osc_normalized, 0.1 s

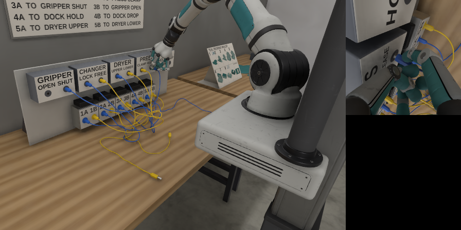R 737 -300 233, 45 9 -89, -71 64 -29, 30, tips 0 29 99, 11 -5 145, 16 22 108, -9 10 146, 14 4 119. Base. Camera -81 675 593, 51 -74 -45, -80 -60 9

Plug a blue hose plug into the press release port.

[-0.002, 0.000, -0.003, 0.000, 0.000, 0.000, 0.67, 0.000, 0.000, 0.000, 0.000, 0.000, 0.000, 0.000, 0.000, 0.000, 0.000, 0.000, 0.000, 0.000, 0.000, 0.000, 0.000, 0.000, 0.000]
